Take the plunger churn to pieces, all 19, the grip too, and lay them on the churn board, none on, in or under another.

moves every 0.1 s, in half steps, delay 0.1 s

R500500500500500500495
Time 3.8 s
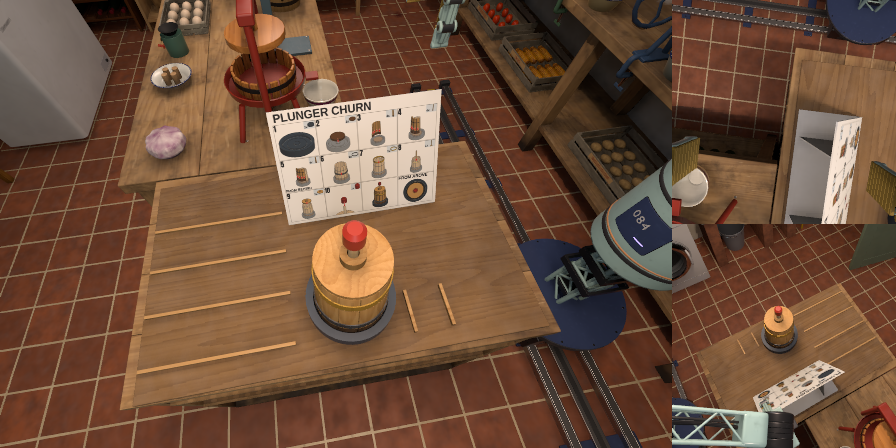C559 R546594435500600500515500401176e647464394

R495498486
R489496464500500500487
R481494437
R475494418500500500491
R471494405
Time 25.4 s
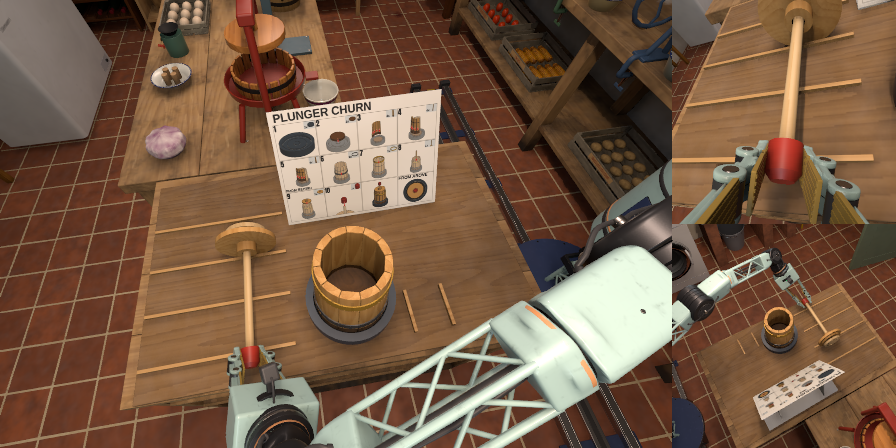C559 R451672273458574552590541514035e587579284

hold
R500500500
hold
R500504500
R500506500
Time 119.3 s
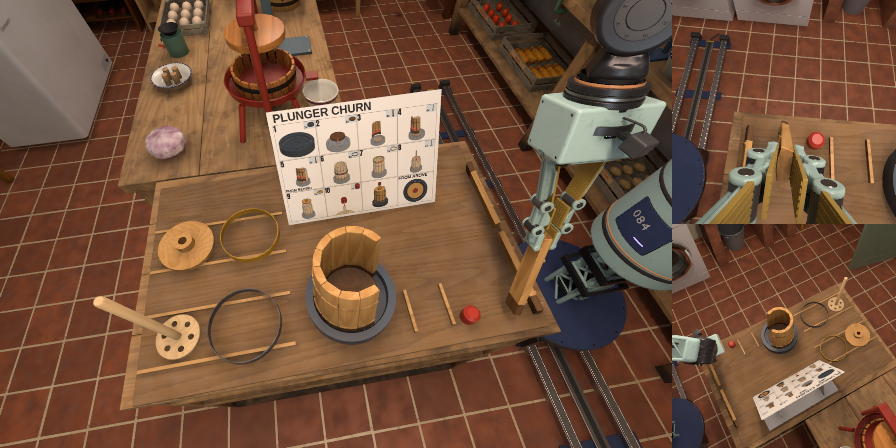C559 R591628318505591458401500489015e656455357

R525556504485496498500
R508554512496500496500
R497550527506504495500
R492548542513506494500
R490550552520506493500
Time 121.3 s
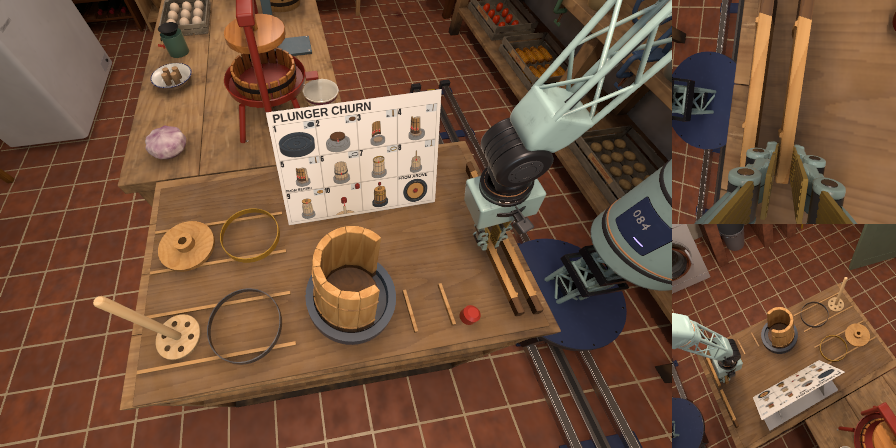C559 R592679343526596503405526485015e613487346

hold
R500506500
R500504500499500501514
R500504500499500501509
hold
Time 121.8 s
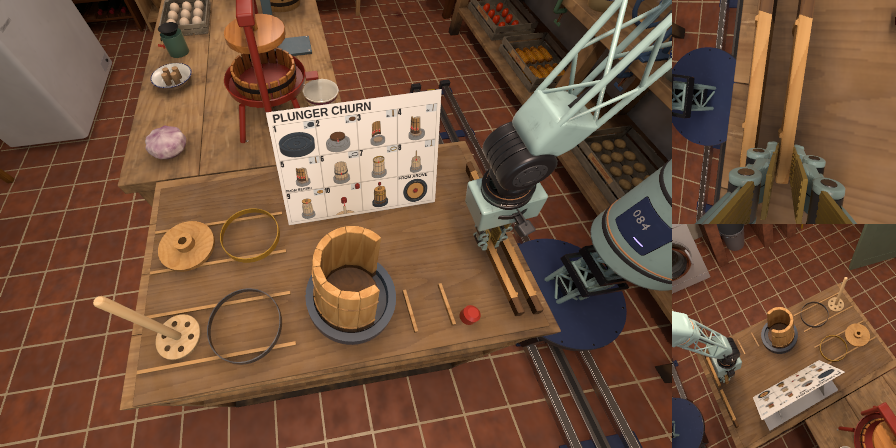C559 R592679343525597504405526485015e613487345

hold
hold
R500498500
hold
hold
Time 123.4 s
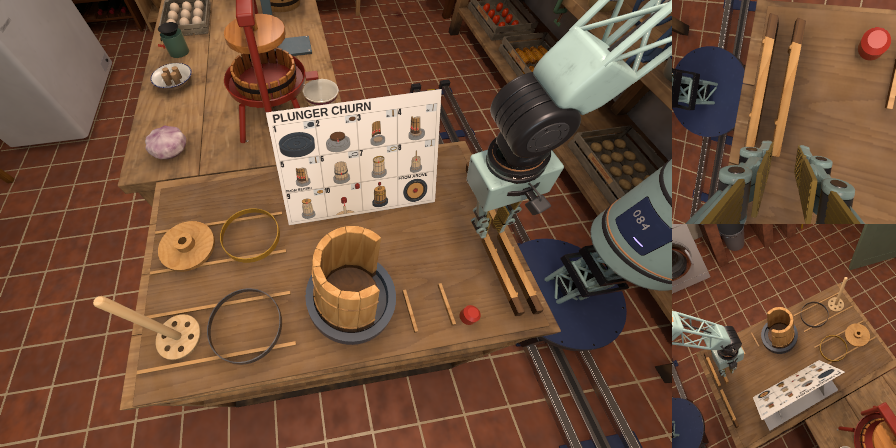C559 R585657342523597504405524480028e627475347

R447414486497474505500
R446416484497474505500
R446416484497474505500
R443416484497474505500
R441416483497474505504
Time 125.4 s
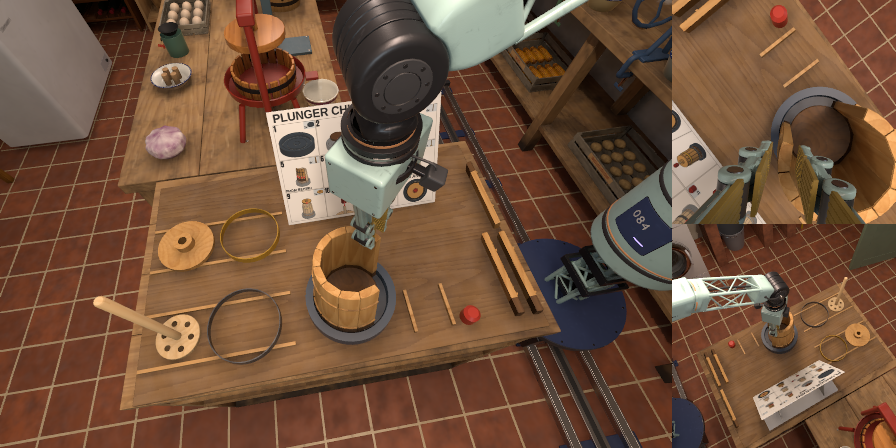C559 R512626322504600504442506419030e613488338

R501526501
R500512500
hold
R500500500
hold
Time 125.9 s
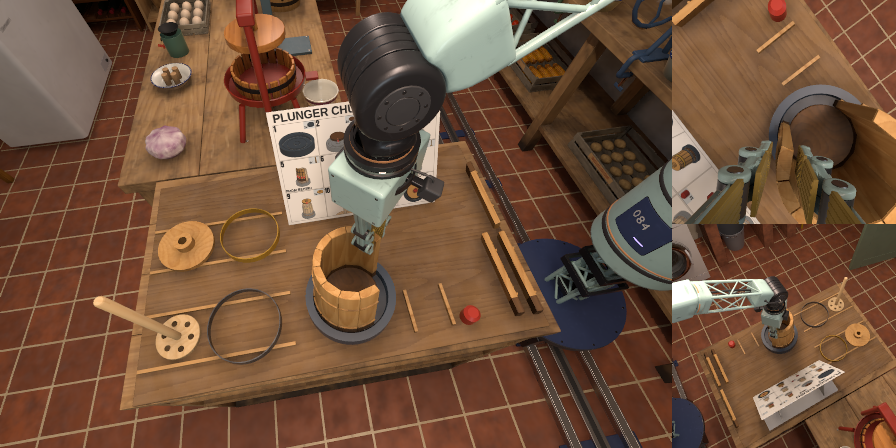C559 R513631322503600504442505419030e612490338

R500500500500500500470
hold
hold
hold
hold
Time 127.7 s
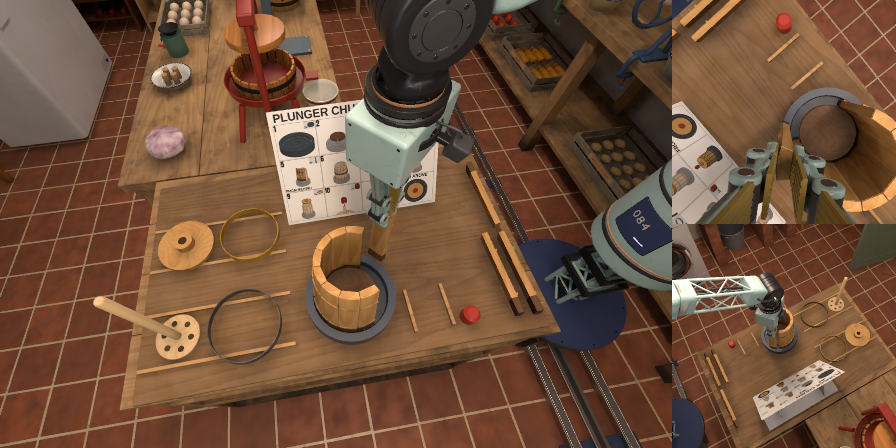C559 R518616327502600504438504422015e623479343

R596500541508524500500
R597502539511524501500
R598502538508526500500
R598502538508526500500
R598500538508524500500
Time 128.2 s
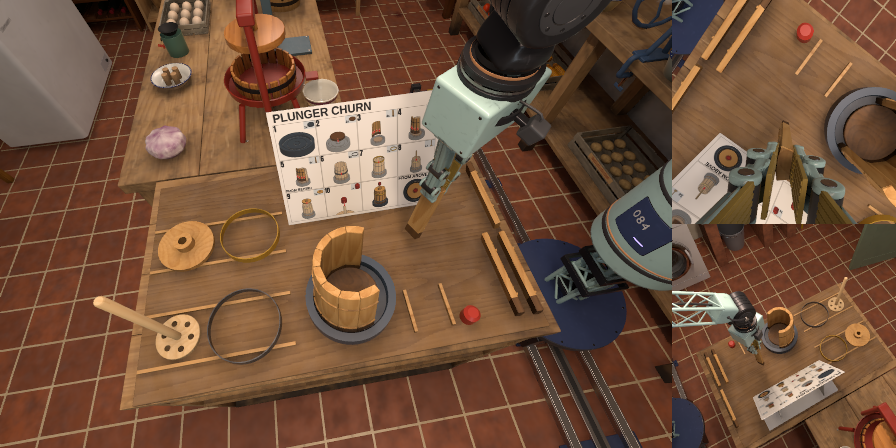C559 R545616340498600508420503440015e642463348

R600502537508524500500
R601502538508526500500
R600502539510526499500
R594504545510526499500
R585512553514524501500
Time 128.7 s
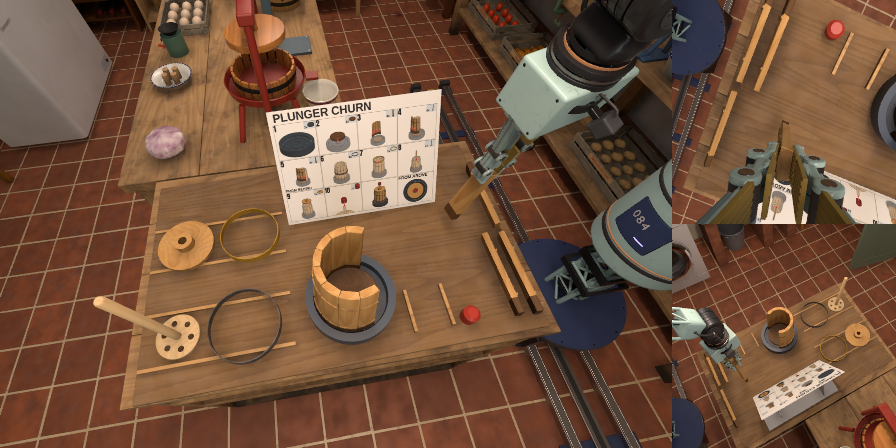C559 R572617351495599515408502461015e661453351

R563524570521522503500
R541536584528518504500
R517544594532514506500
R506546597534512508500
R498548591535510509500
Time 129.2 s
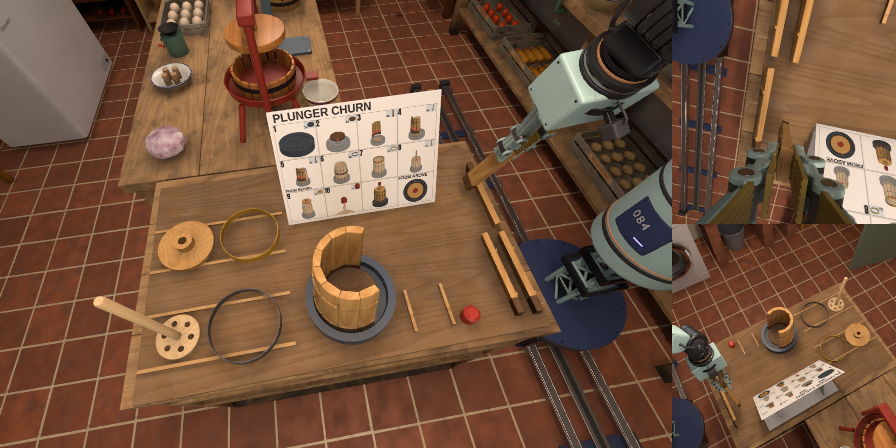C559 R588625371494594532402502478015e664452352

R497552578532508509500
R498554542524504506500
R498554510513500502500
R501550480502496496500
R502548463493494493500
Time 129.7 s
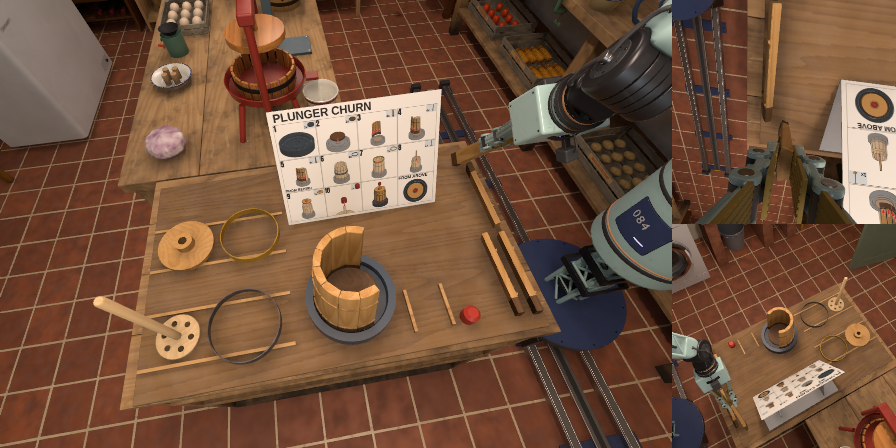C559 R588639386492585551401500484015e647461350

R504548451485494489500
R503556446478494485500
R503564449474496480500
R504568451472498477500
R501566453469502477500
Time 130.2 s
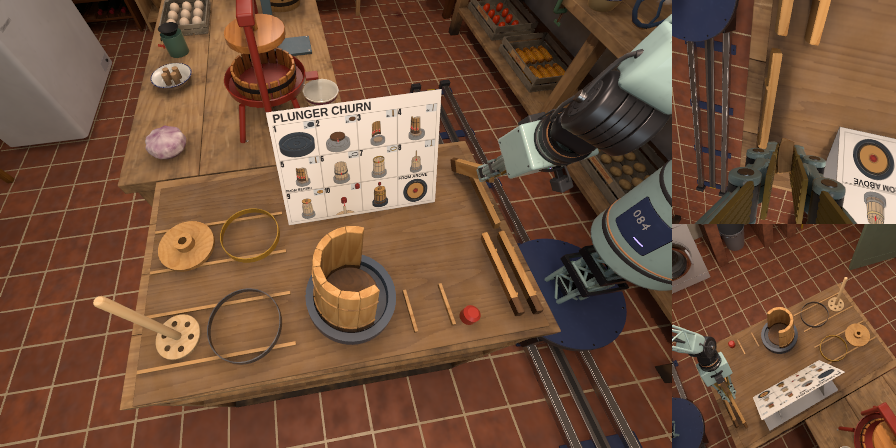C559 R589650375498590544402508479015e637467345

R499566460469506477500
R499564469469510480500
R497560476471512483500
R498552483472510487500
R498546489476510492500
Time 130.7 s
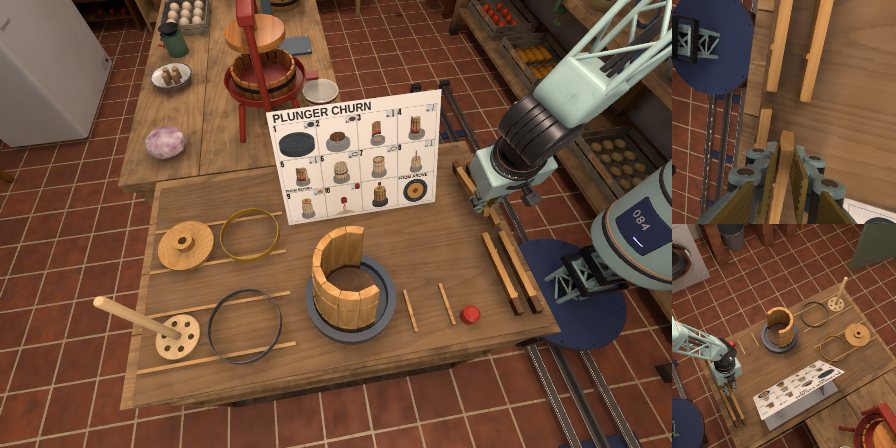C559 R590668363520596521405524481015e621479350

R499540493480510496500
R497534497484508501500
R497526497487504501500
R499518499492504500500
R497510500494502500500
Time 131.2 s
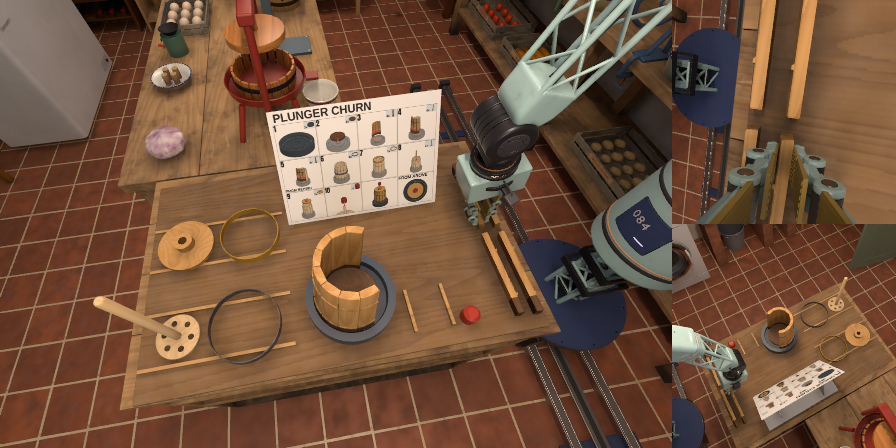C559 R590678361526596507405526485016e613487357

hold
hold
R500506500499500501514
R500506500499500501509
hold
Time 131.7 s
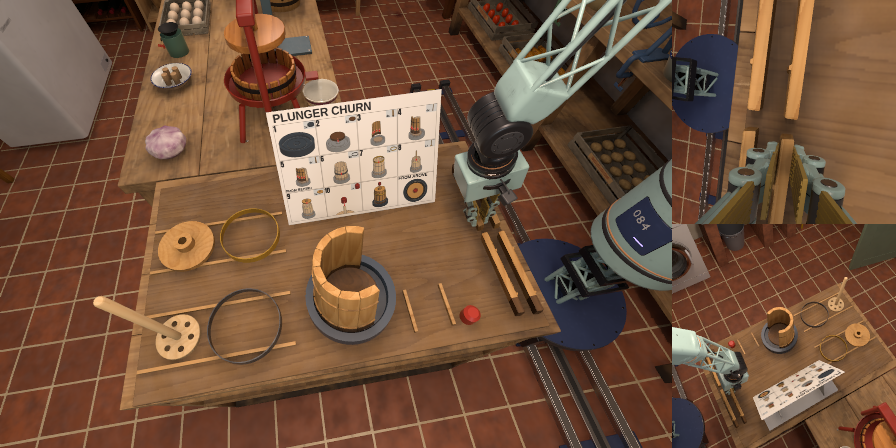C559 R590679361526597504405526486016e612488358

hold
hold
hold
hold
hold
R494484500
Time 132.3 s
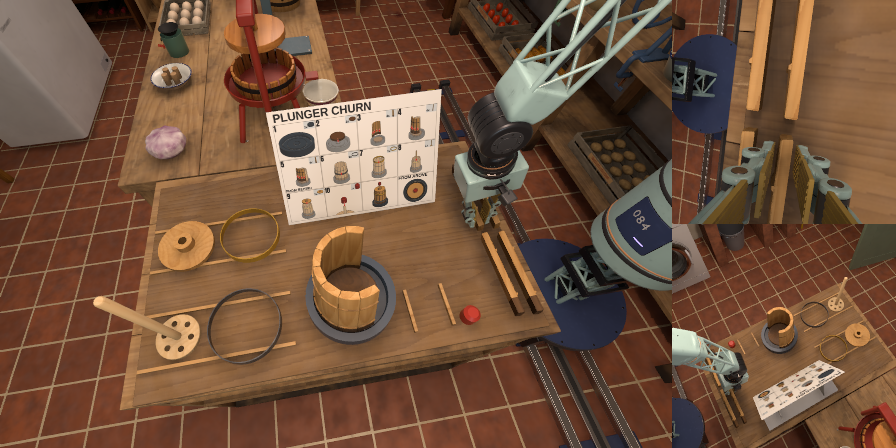C559 R590679361526597503404526486024e612488359

R490466498
R487448498
R483438496500498500500
R476432492500492500500
R468430483497484500500
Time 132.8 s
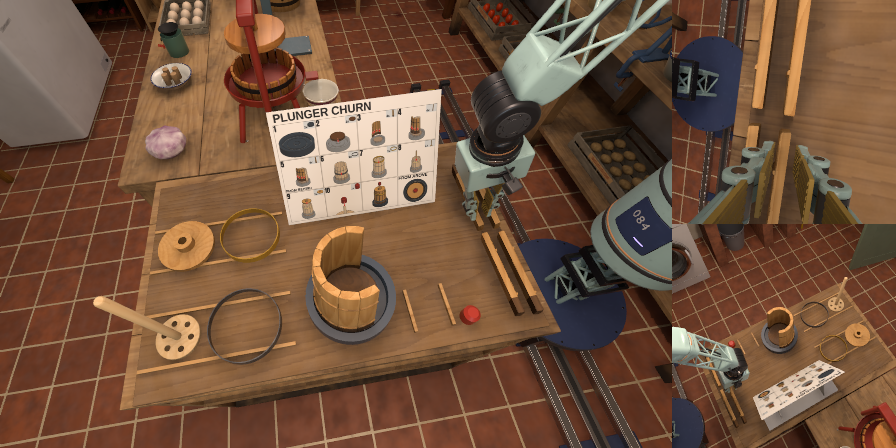C559 R586667360525597503404525484024e618482358

R463434474497476500500
R461440468496468501500
R461446465494464503500
R461448465494464503505
R462448464493464501500
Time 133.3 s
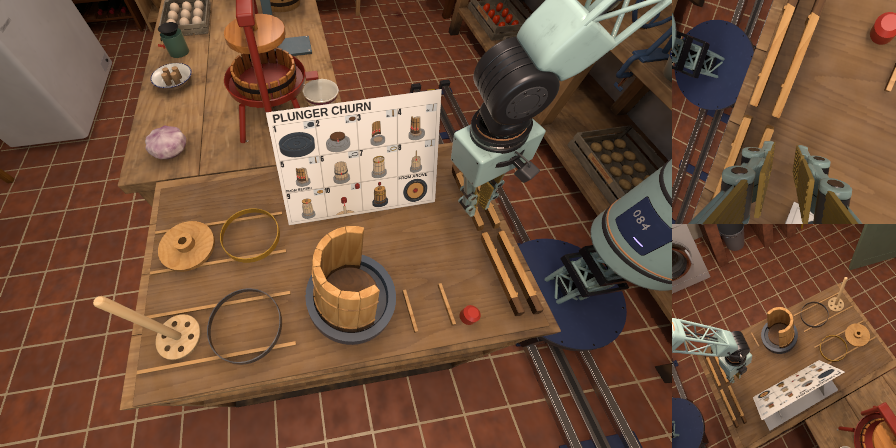C559 R577652354522597506410522462024e628474353

R459448464491464502500
R461450465493464504500
R462450467493464504500
R459448464493464504500
R461448462494464503500
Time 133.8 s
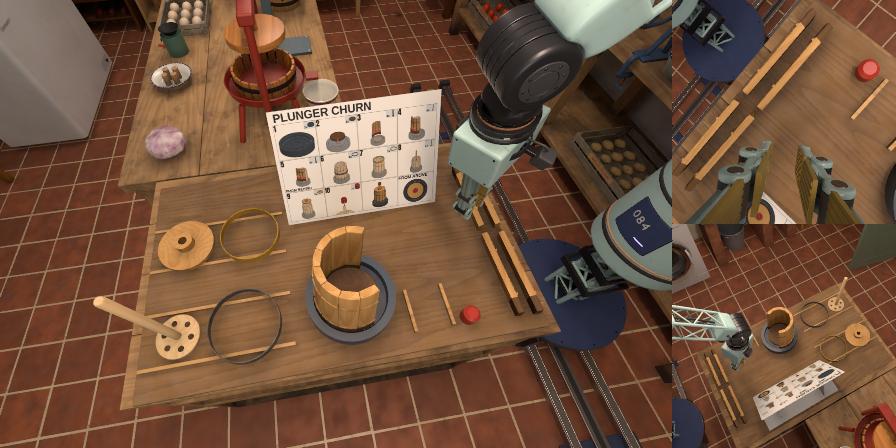C559 R566637344517598507430516431029e634469349

R461448462494466503503
R459450464493466504503
R459452464493464504503
R458454462493464504497
R455458462493466504500
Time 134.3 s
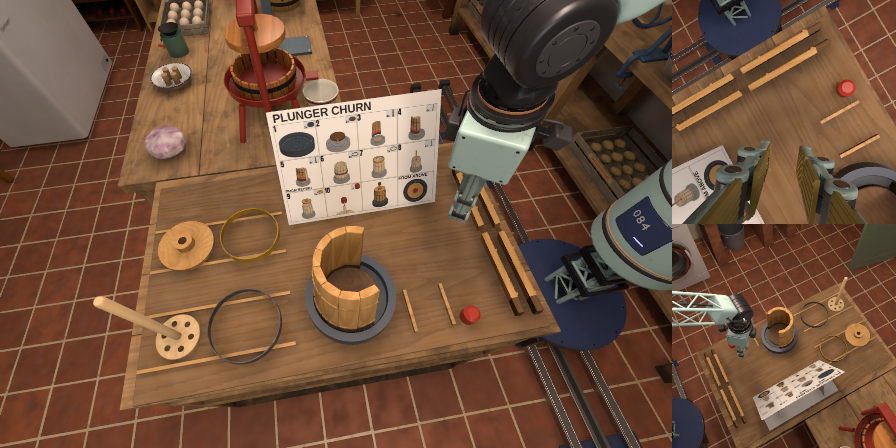C559 R555623334512599506456510411031e638467345

R451462461493464504500
R447472456493464504500
R442480453493466504500
R439488447493466504500
R434498441493464504504
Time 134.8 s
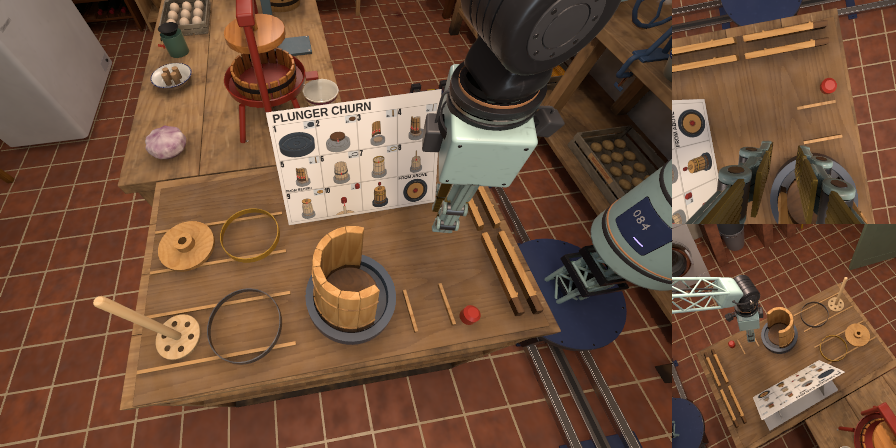C559 R543614324508600504485505401029e635469341

R428506438493464504500
R426514438491464505500
R426516438491464505497
R427514437491466508500
R428516435491466508500
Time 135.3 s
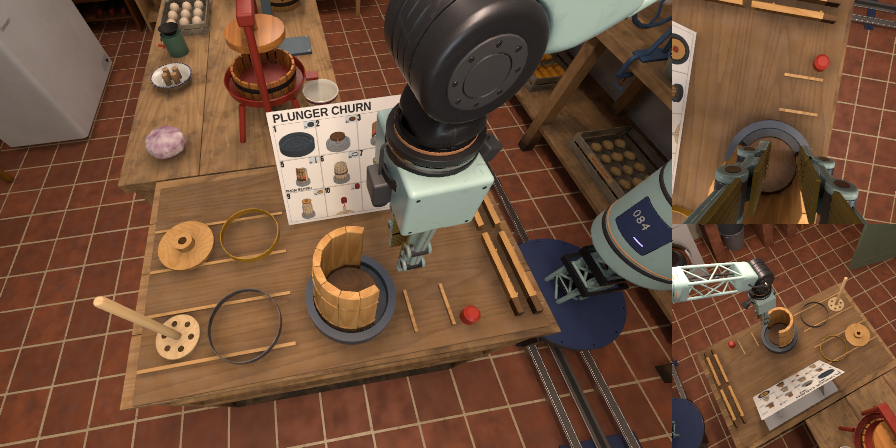C559 R524615307506600500518499402033e623480334

R434520441493468507500
R453534459494478505500
R478546479496490504500
R495550491
R499548496
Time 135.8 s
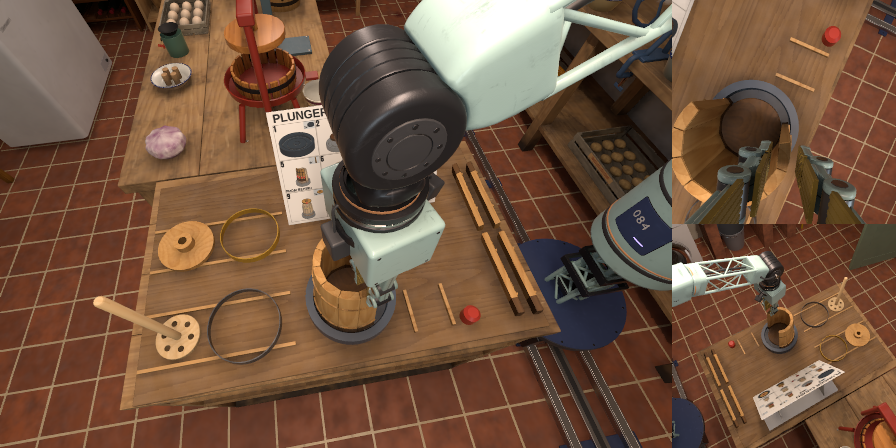C559 R510623295504600497541495409030e612493327

R501538499
R501526499
R500514500
R500506500
hold
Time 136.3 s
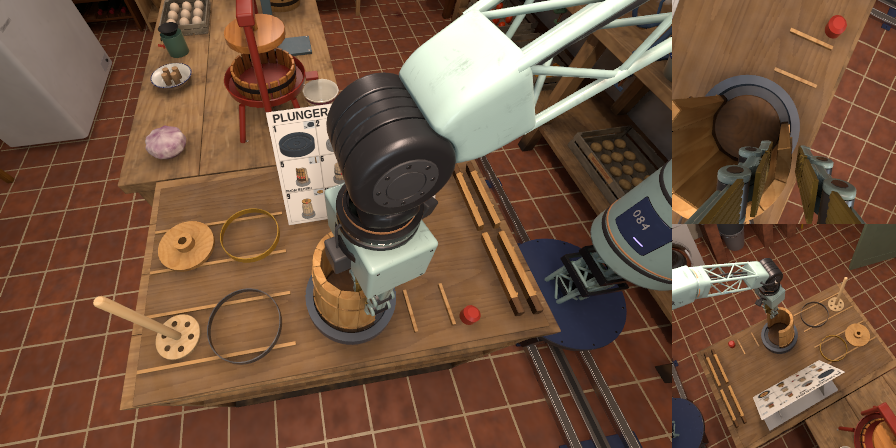C559 R510631294503600496541495409030e610495327

hold
R500500500500500500470
hold
hold
hold
hold
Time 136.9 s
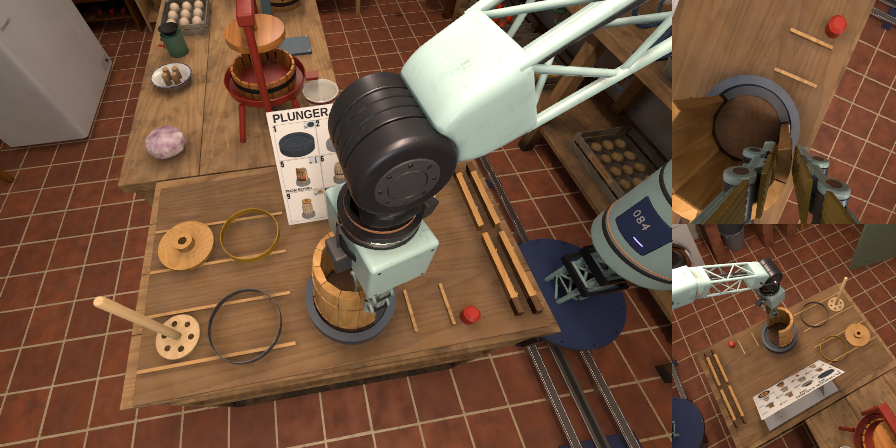C559 R510631294503600496541495409016e610495327

hold
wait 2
R500490500
R500480500
R500468500
R499460501
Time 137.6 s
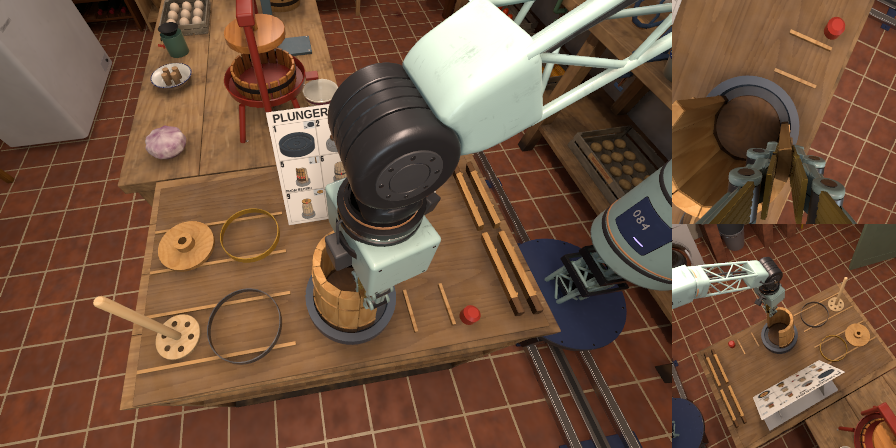C559 R510628294503600496541495409015e611494327

R500446503500498500500
R502442511500496500500
R509454540500484500500
R519476569499472501500
R537490569496468501500
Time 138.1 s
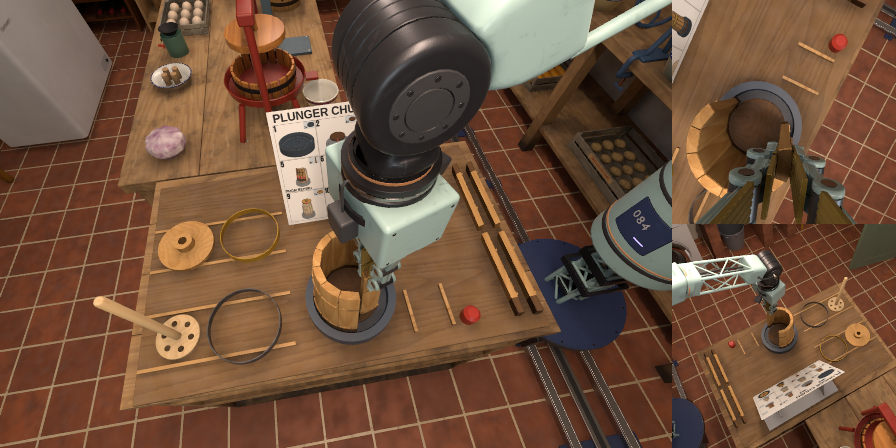C559 R511616300502600496549496413015e615488330

R554496551496466501500
R565498530499464501500
R571498519499464501500
R573500515497464500500
R576500515494464500500
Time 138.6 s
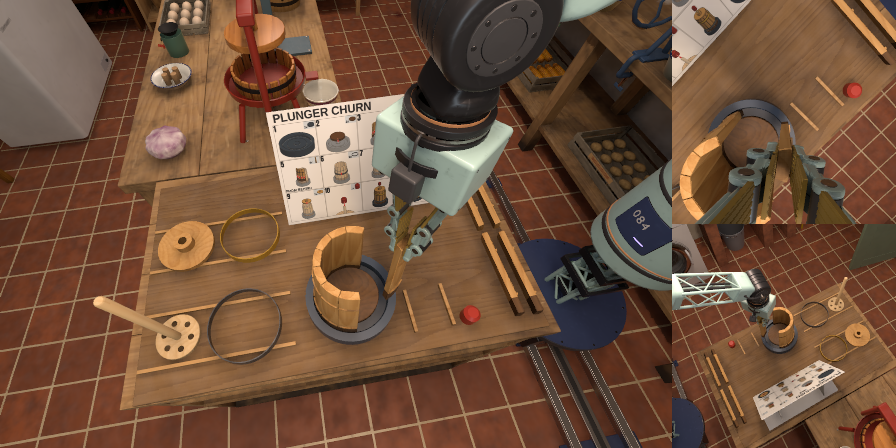C559 R525616310500600493572495431015e627476339

R574502514494464500500
R576500515494464500500
R573500515494466500500
R574500517494466500500
R573502515494464500500
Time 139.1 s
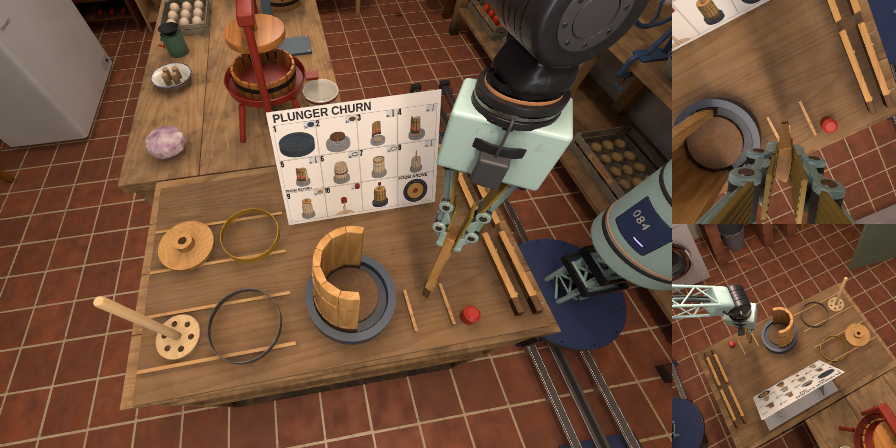C559 R547616315500599487592495462015e641465343

R573506512492464500500
R574514511487468501500
R575520508482470500500
R572528505477472502500
R568536501473476500500
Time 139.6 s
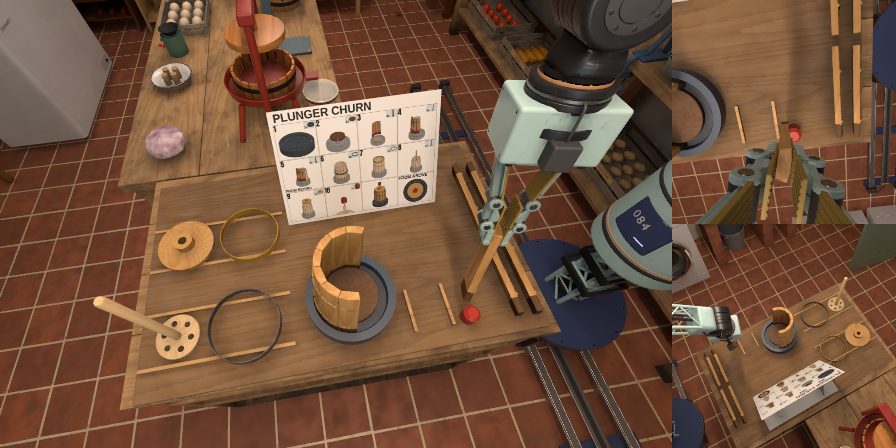C559 R565619317501597478599496490015e651458349

R565540498472478498500
R563544495469480498500
R558548496469482498500
R550554501473486500500
R531556505483492499500
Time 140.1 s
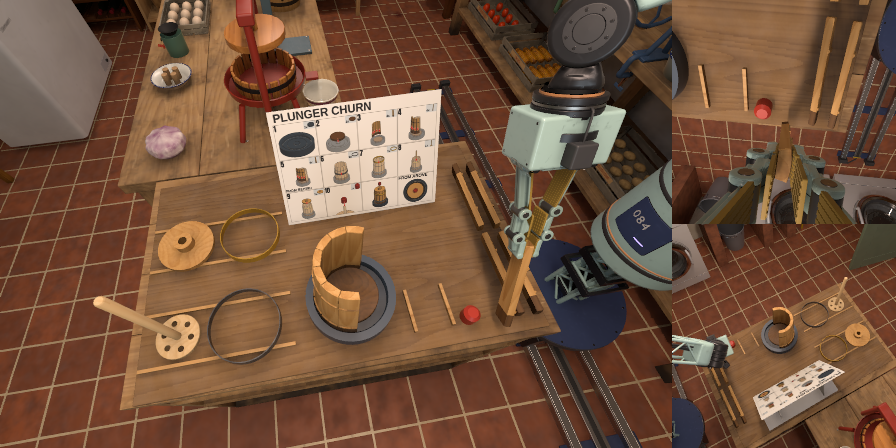C559 R584632317506588452599500512015e648460358

R511554509495498497500
R497548524506502495500
R491546538513504494500
R487546549519506494500
R486556553525506491500
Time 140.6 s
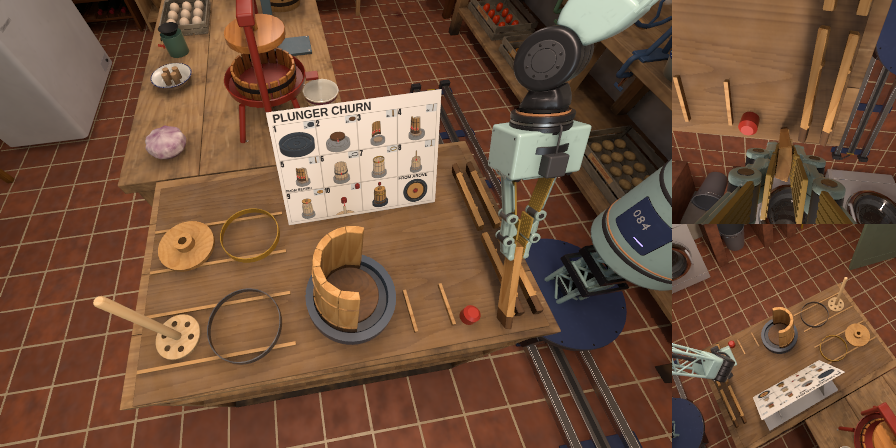C559 R586644323509587451599496512015e636467363

R489564550530504489500
R490568546536500489500
R492566542537496488500
R490564536539494489500
R490562528536492489500
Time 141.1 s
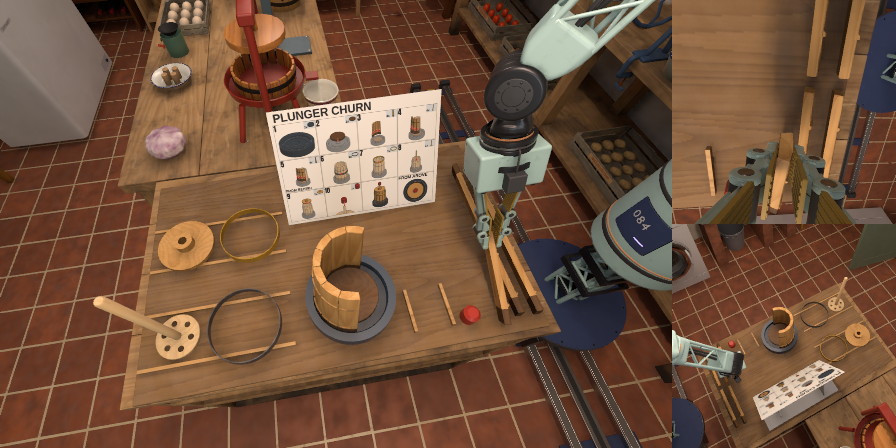C559 R583661336519594473598482509015e624476361

R490558522533490492500
R492552515529488496500
R495544510524490500500
R497538505520492504500
R497532503514492504500
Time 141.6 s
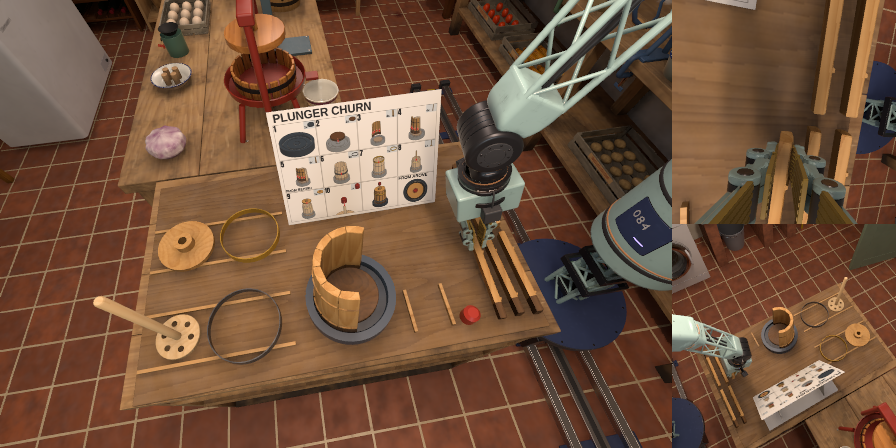C559 R581674341527596495596473512016e613487350

R499524501511494503500
R499518501508496503500
hold
hold
R500506500500500500514
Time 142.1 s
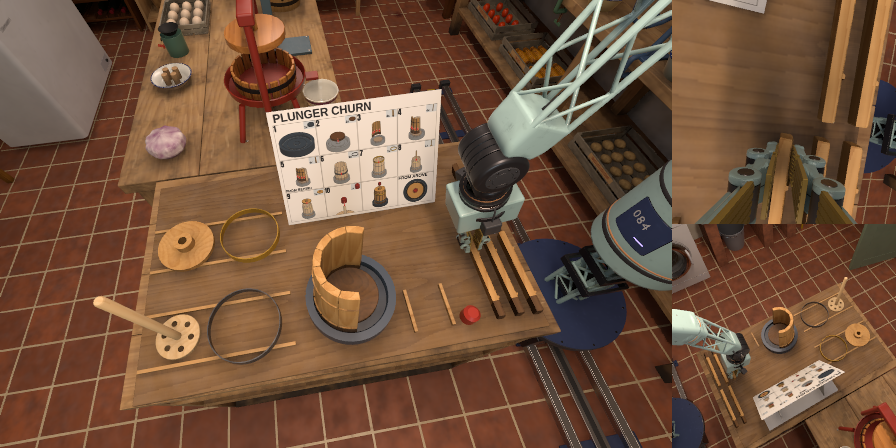C559 R581679342525597504596474515015e610490345

R500506500500500500509
hold
hold
hold
R500498500
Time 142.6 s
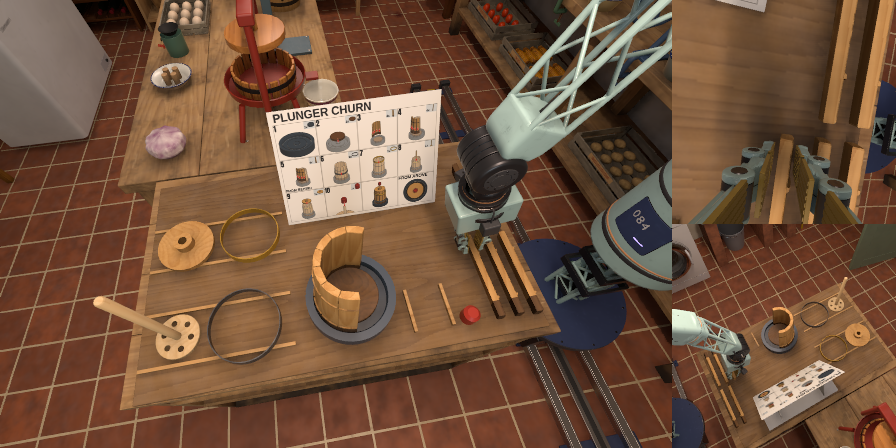C559 R581680342525597504595474515024e610491345

hold
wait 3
R496484498
R492468500
R487450498
R483442496
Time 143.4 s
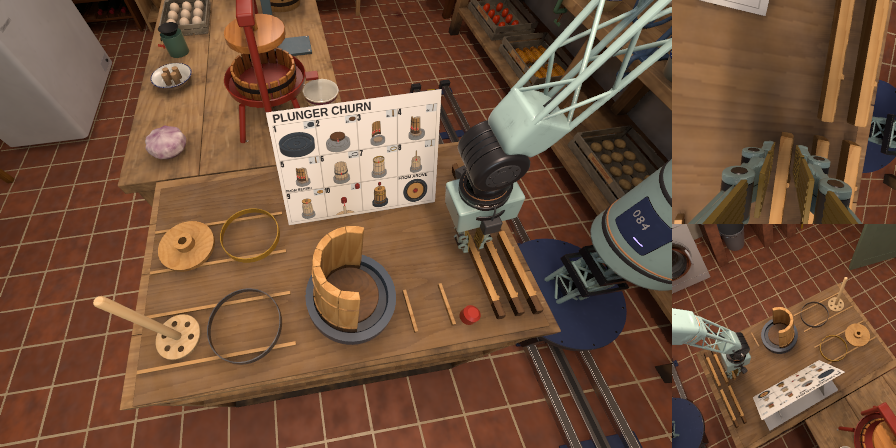C559 R580676342525597504596475515024e612489345

R479434495500494500500
R475428496500488500504
R468424494497478500500
R464424492496470501500
R459426491497466503500
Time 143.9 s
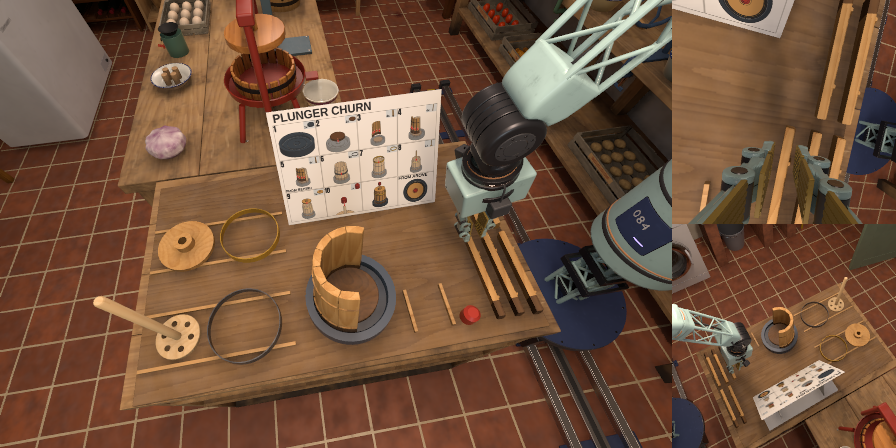C559 R575660341524597505595476521024e622479346

R461428489497466503500
R459430491497466503500
R459430491496464504500
R459430491496464504500
R459428491496464504500
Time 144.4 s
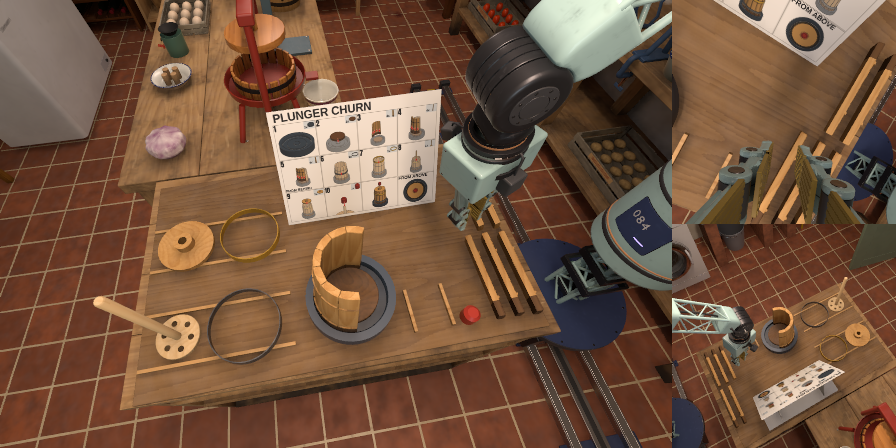C559 R563638338518598508582481553028e631472345

R455432489496464504500
R452436489496466504500
R447444489496466504500
R437452487496464504505
R426464483496464504500
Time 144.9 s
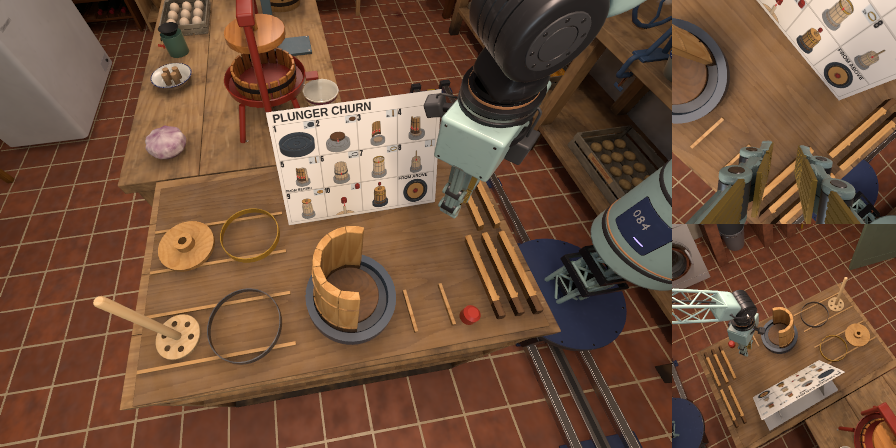C559 R551620335511599508561486578028e636468345

R418478480496466504500
R408494478497466505497
R401506476497468505500
R399514475495468507500
R401516476495470507500
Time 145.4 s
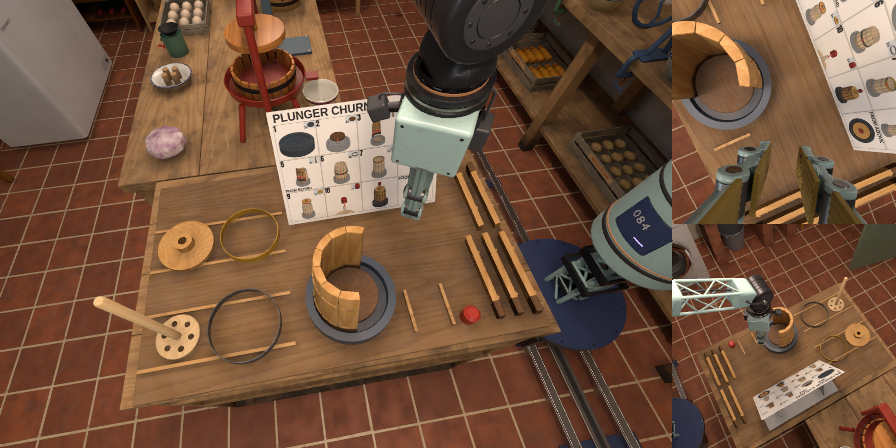C559 R528614330506600508534491593030e626476342

R406516476495472507500
R411524478495474507500
R440538487497482508500
R472548496498490507500
R492548500
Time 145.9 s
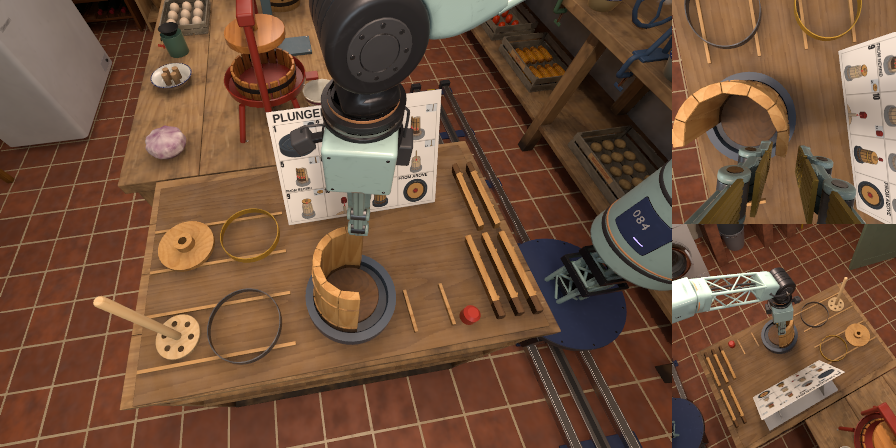C559 R507618325503600505512494599030e611490340

R496548501
R501538501
R501526501
R500514500
hold
